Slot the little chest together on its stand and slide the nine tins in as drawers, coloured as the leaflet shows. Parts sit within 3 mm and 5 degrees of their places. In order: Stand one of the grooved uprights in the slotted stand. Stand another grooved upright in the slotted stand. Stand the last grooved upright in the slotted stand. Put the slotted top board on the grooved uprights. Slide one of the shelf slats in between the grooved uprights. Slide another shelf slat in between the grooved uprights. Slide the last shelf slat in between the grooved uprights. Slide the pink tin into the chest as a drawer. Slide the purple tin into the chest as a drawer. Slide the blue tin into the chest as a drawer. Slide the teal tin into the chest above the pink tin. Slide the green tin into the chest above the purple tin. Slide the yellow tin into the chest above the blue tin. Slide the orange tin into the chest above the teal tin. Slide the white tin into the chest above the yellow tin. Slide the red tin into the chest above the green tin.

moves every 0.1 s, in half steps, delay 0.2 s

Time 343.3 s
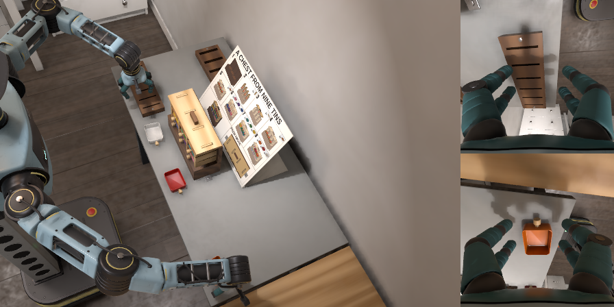C560 R522827324492599512415500447070t519457631i519543631m481543631r481457631e453750311 L438812495502599515406507468071t519544631i519457631m481457631r481543631e368752520

R498532502t500512500i500488500m500488500r500512500
R498520502t500511500i500488500m500488500
Rt500503500i500494500m500494500r500505500
R498502500t500509498i500484497m500483497r500517497
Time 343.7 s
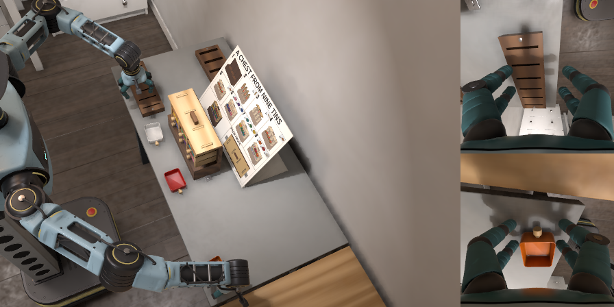C560 R523834324492599513415500447060t519462631i519538631m481539631r481461631e455753313 L438812495502599515406507468071t519544631i519457631m481457631r481543631e368752520

Rt500516495i500474492m500471492r500529492
Rt500517495i500475492m500469491r500530491
Rt500494502i500510502m500496500r500504500
Rt500488504m500496500r500505500
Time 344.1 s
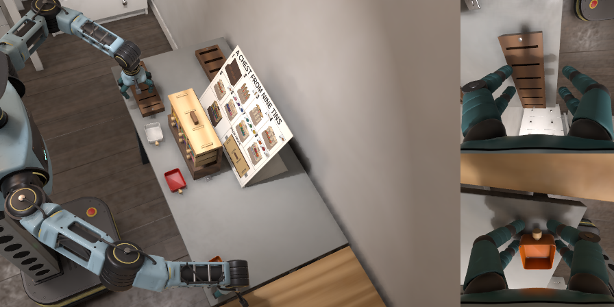C560 R523835324493599513415500447021t519479628i519516627m481534631r481466631e455753314 L438812495502599515406507468071t519544631i519457631m481457631r481543631e368752520

R498496500m500495500
R498492500m500493500r500507500
R498482500m500492500r500508500
R496472502m500491499r500509499
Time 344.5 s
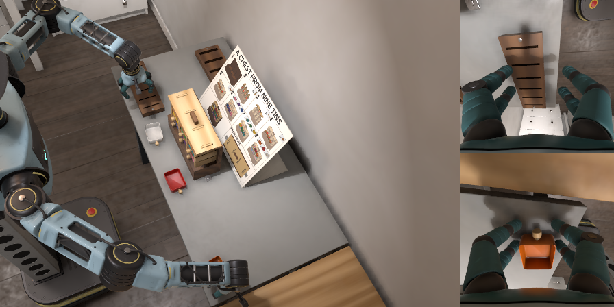C560 R523835324492599512415500447043t519470631i519529631m481535631r481465631e455753314 L438812495502599515406507468071t519544631i519457631m481457631r481543631e368752520

R496460502m500490499r500510499
R496452502m500489499r500511498
R496454500r500512498
R498464502m500488498
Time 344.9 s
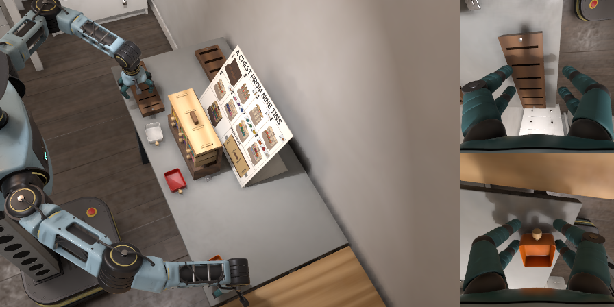C560 R523831324493599512415500447045t519469631i519531631m481535632r481465632e454751312 L438812495502599515406507468071t519544631i519457631m481457631r481543631e368752520

R496478500m500487498r500513498
Rm500486498
Rm500485498r500514498
Rm500485497r500515497
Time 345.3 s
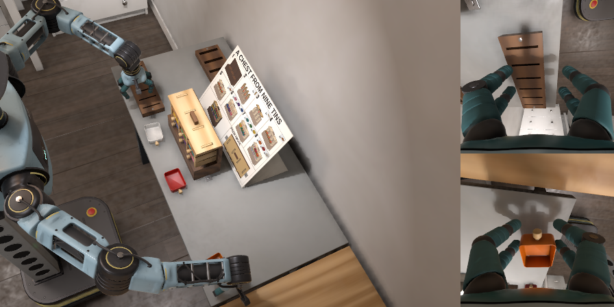C560 R523825324493599512415500447045t519469631i519531631m481535632r481466632e453749311 L438812495502599515406507468071t519544631i519457631m481457631r481543631e368752520

Rm500484497r500516497
Rm500483497
R497496506500496498500m500482497r500517497
R494496513500486498500m500482496r500518496
R491494527501470494500m500481496
R487492543503452490500m500480496r500519496
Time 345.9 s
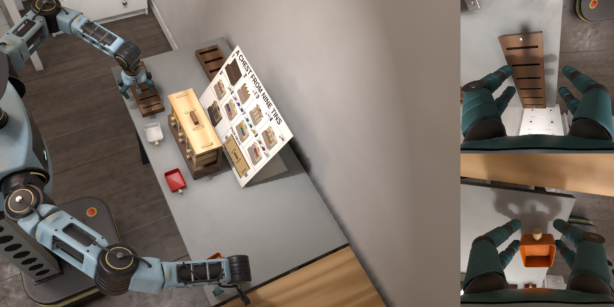C560 R523825324493599512416501446045t519469631i519531631m481535632r481466631e453749310 L438812495502599515406507468071t519544631i519457631m481457631r481543631e368752520

R484490557503436488500r500520496
R483488565504426486500m500479495e498486498
R480488568504422486500m500478495r500521495
R482488570504420486500r500522495
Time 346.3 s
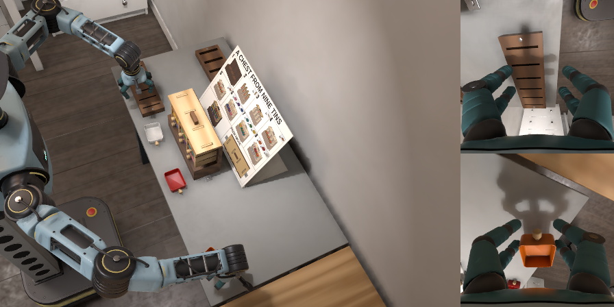C560 R521824330494599512431505428045t519469631i519531631m481534632r481466631e452748309 L438812495502599515406507468071t519544631i519457631m481457631r481543631e368752520

R480488570504420486500m500477494
R480488568504420486500r500523495
R477488566502420486500m500476494r500524494
R473486563502420486500
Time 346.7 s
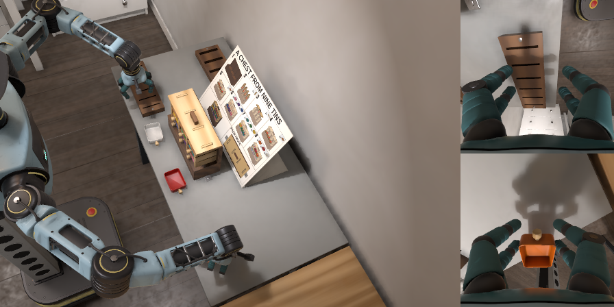C560 R518822343497599511477510403045t519469631i519531631m481534631r481466631e451746308 L438812495502599515406507468071t519544631i519457631m481457631r481543631e368752520

R465482561499420488500m500475494r500525494e498488500
R459478558499420488500m500474493r500526493
R458476556499420488500
R454478553499420488500m500473493r500527493
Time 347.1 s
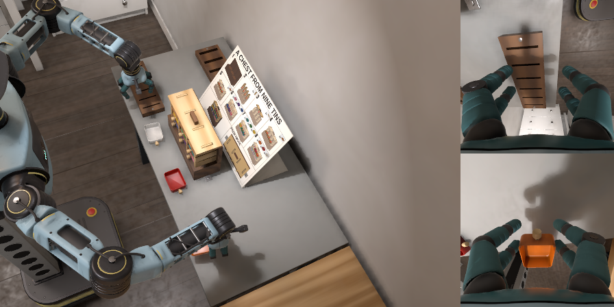C560 R513820354500599511525510404045t519469631i519531631m481534631r481466631e451745308 L438812495502599515406507468071t519544631i519457631m481457631r481543631e368752520

R454478551499420488500r500528493
R454478553499420488500m500472492r500528492
R456478554497420488500r500529492e502488504
R456478554497420488500m500471492
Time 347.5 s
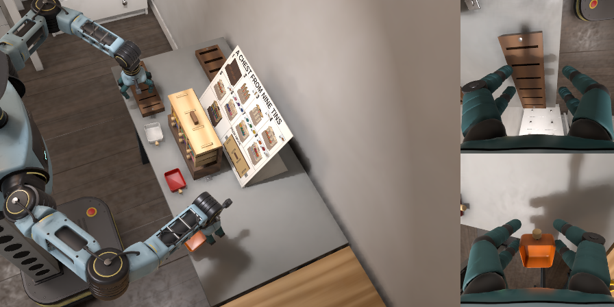C560 R507817362502599511563507423045t519469631i519531631m481534631r481466631e450744306 L438812495502599515406507468071t519544631i519457631m481457631r481543631e368752520

R454476553497420488500m500470491r500530491
R454476553495420489500r500531491
R454476553495420489500m500469491
R454478553495420489500r500532491
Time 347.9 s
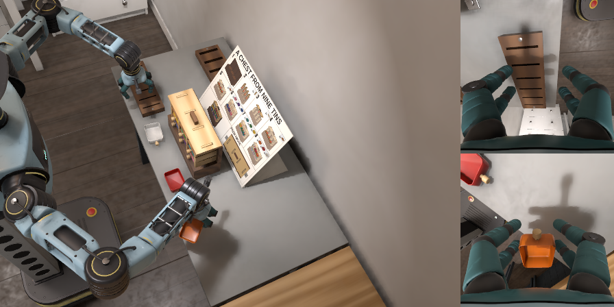C560 R498813372506599511594498466045t519469631i519531631m481534631r481466631e450742307 L438812495502599515406507468071t519544631i519457631m481457631r481543631e368752520

R454478551493420487500m500468490r500532490e510484517
R454478551493420487500r500533490e512482521
R454478553493420489500m500467490e514482524
R456478554493420489500m500467489r500534489e515484528
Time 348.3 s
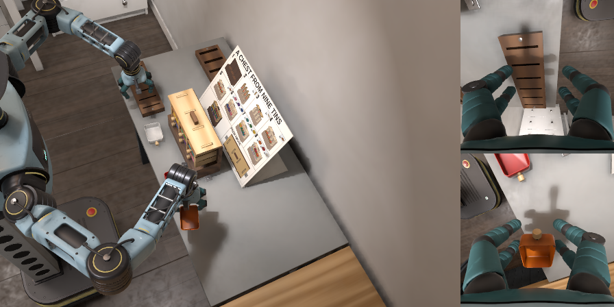C560 R491809381508599510599491514045t519469631i519531631m481534631r481466631e451741309 L438812495502599515406507468071t519544631i519457631m481457631r481543631e368752520

R456478554491420489500m500466489r500535489
R456478552491420489500
R454476551491420489500m500465488r500536488
R454476551491420489500
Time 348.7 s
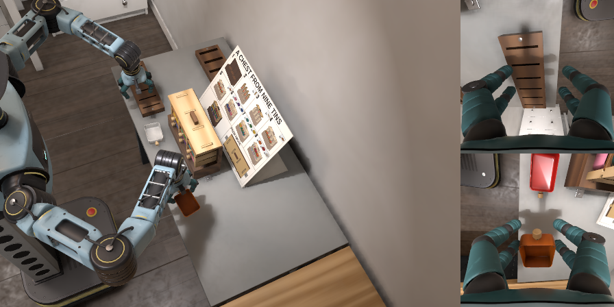C560 R484806389510599510584486553045t519469631i519531631m481534631r481466631e453738313 L438812495502599515406507468071t519544631i519457631m481457631r481543631e368752520

R454478553489420489500m500464488r500537488e516478538
R456478554489420489500r500537487e516476542
R460480556489420489500m500463487r500538487e517476550
R464482556489420489500e516482554
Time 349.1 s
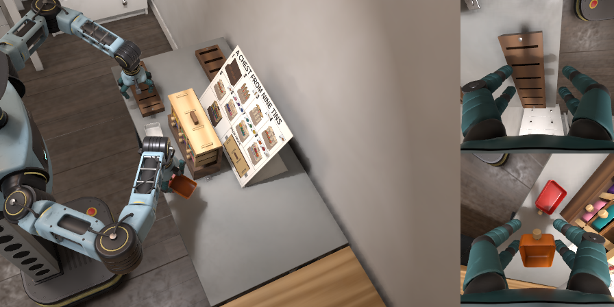C560 R476802399513599509543486589045t519469631i519531631m481534631r481466631e456735319 L438812495502599515406507468071t519544631i519457631m481457631r481543631e368752520

R471486559489422489500m500462487r500539486e516484558
R479490560489426489500m500462486
R486492555489434491500m500461486r500540485
R491494545491448493500
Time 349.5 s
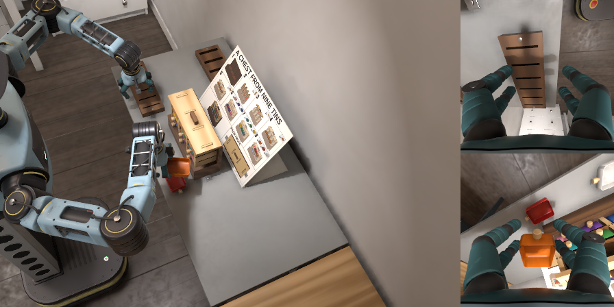C560 R470799408515598509503491600045t519469631i519531631m481534631r481466631e458731328 L438813496502599515406507468071t519544631i519457631m481457631r481543631e368752520

R494496534495460493500m500460485
R495496524496470496500r500541485
R496496518498478496500
R497496512498486498500m500459485
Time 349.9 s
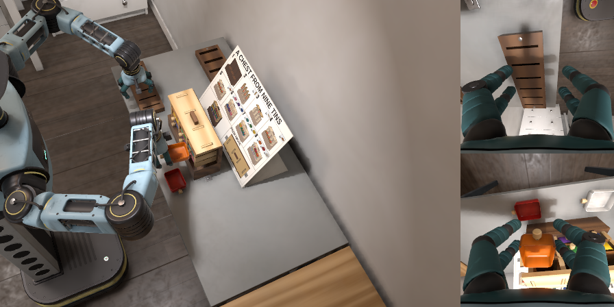C560 R469798416517598508469497595045t519469631i519531631m481534631r481466631e460730336 L438813496502599515406507468071t519544631i519457631m481457631r481543631e368752520

Rr500542484
R498498502500496500500m500458484
hold
hold
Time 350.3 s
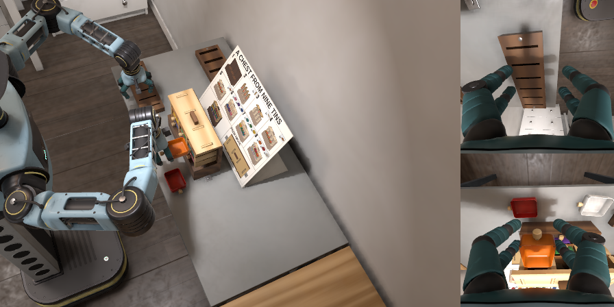C560 R468798419517598509459499591045t519469631i519531631m481534631r481466631e460730339 L438812496502599515406507468071t519544631i519457631m481457631r481543631e368752520

hold
hold
R498500498
hold
R500500496
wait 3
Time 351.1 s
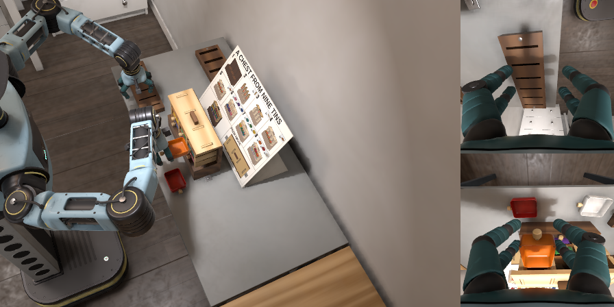C560 R468798419517598509458499591045t519469631i519531631m481534631r481466631e460730339 L438812496502599515406507468071t519544631i519457631m481457631r481543631e368752520

hold
R500500500500500498500
R502502500
R508504503498502496500
R511504505
R517504508
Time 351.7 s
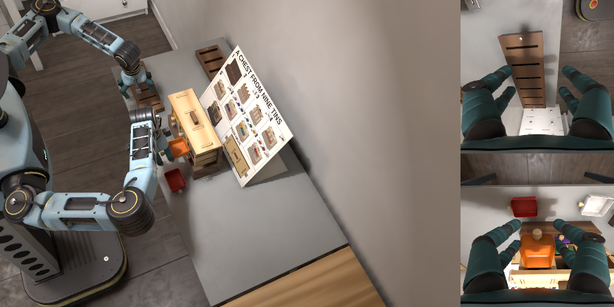C560 R469798419517598509458499591045t519469631i519531631m481534631r481466631e460730339 L438812496502599515406507468071t519544631i519457631m481457631r481543631e368752520

R523502511500500498500
R529502511
R535500514e502500518
R540498517
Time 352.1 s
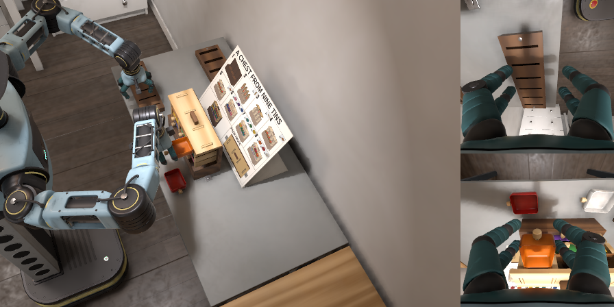C560 R472799420519598508459500591045t519469631i519531631m481534631r481466631e461731341 L438812496502599515406507468071t519544631i519457631m481457631r481543631e368752520

R544498519
R542500517500500498500
R535502514500500496500
R523502509
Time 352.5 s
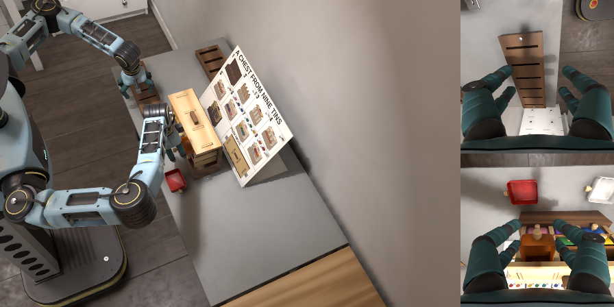C560 R479799424519598508459500591045t519469631i519531631m481534631r481466631e461731344 L438812496502599515406507468071t519544631i519457631m481457631r481543631e368752520

R513500506502500496500
R506500503
hold
hold
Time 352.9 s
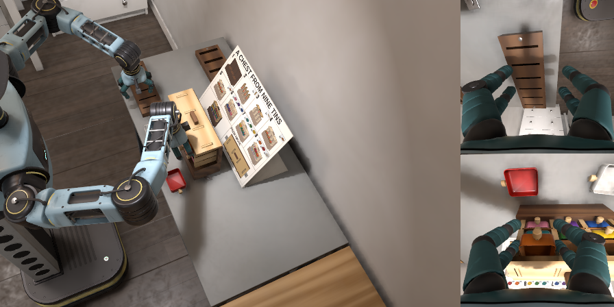C560 R484800426520598509459501591045t519469631i519531631m481534631r481466631e461732346 L438812496502599515406507468071t519544631i519457631m481457631r481543631e368752520

hold
Rt500493500i500507500m500464488r500536488
Rt500481500i500519501m500475495r500525495
Rt500479500i500521500m500481498r500519498
Rm500485499r500515499
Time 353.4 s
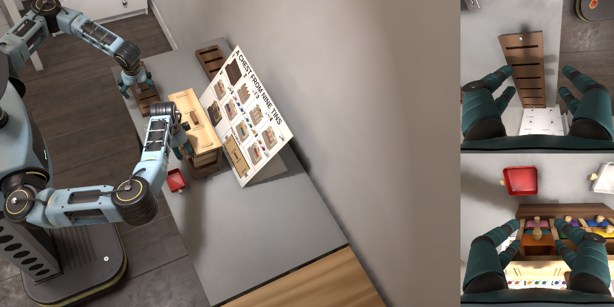C560 R484800426521597509459500591052t519465631i519534631m481534631r481466631e462732346 L438812496502599515406507468071t519544631i519457631m481457631r481543631e368752520

Rm500488499r500512499
Rm500492500r500509500
Rm500495501r500505501
Rm500498501r500502501
